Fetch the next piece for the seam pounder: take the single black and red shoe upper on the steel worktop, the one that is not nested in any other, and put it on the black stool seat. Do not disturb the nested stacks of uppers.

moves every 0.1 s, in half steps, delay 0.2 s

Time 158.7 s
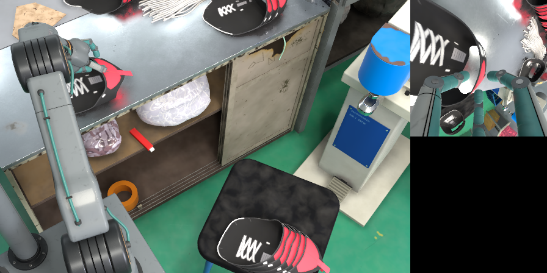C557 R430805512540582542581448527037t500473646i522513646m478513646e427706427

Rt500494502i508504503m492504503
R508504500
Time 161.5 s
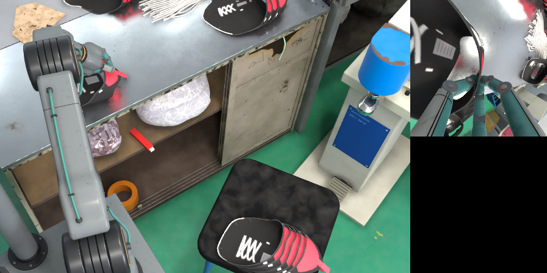C557 R438812515539582542581447527000t500491648i505505648m496505647e431710430

R502478500
R502458498
R508434498
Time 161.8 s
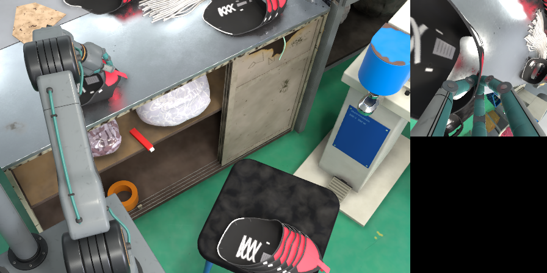C557 R438812515539582542581447527000t500491648i505505648m496505647e431710430

R516420495
R530414492
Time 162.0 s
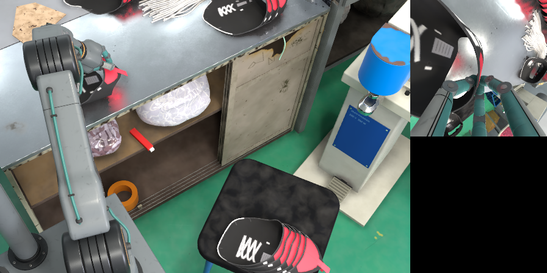C557 R438808515539582542581447527000t500491648i505505648m496505647e431708430

R545416489
R555428489
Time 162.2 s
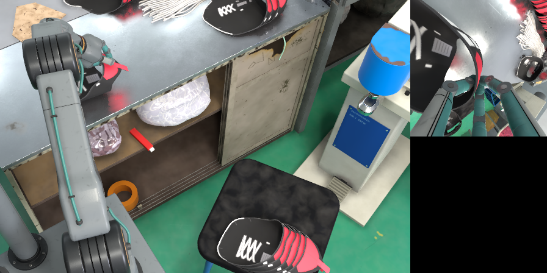C557 R439802515539582542581447527000t500491648i505505648m496505647e432705428

R555444489500502500500
R542466492
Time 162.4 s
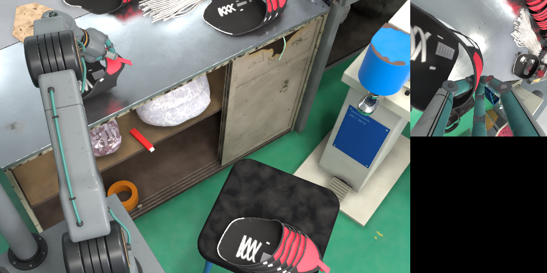C557 R443795514539582542581447527000t500491648i505505648m496505647e434700425

R524480495
hold
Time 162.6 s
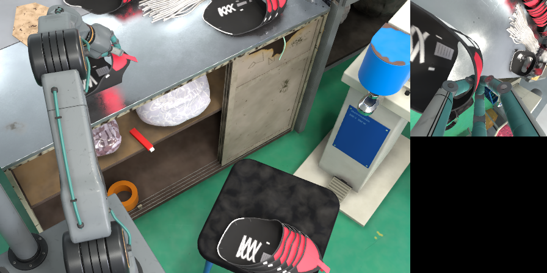C557 R446792514539582542581447527000t500491648i505505648m496505647e437697423

hold
hold
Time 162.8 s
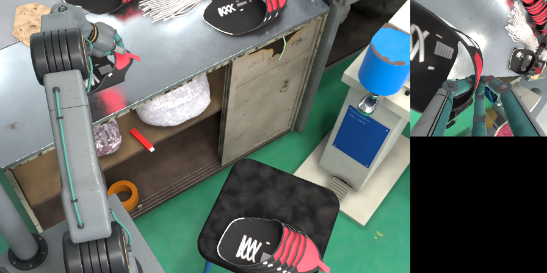C557 R449790513540582542581447526000t500491648i505505648m496505647e438696422

hold
hold
